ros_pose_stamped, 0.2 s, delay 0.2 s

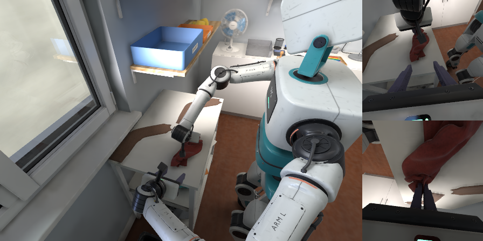R 448 -66 828, 3 -66 -75, 100 5 0, 6. L 438 200 874, -2 -76 -65, -100 2 1, 70. Base. Camera 254 578 1545, 27 -70 -66, -94 -34 -2
right_pose: {position: {x: 0.4484, y: -0.0659, z: 0.8280}, orientation: {x: 0.646, y: 0.678, z: -0.241, w: 0.255}}
right_gripper: {position: 0.0060}
left_pose: {position: {x: 0.4382, y: 0.2001, z: 0.8737}, orientation: {x: 0.635, y: -0.648, z: 0.292, w: 0.303}}
left_gripper: {position: 0.0701}
base: {forward: 0.0000, left: 0.0000, turn_left: 0.000}

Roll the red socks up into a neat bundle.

right_pose: {position: {x: 0.4489, y: -0.0653, z: 0.8279}, orientation: {x: 0.646, y: 0.679, z: -0.242, w: 0.252}}
right_gripper: {position: 0.0250}
left_pose: {position: {x: 0.4381, y: 0.2001, z: 0.8739}, orientation: {x: 0.634, y: -0.648, z: 0.292, w: 0.303}}
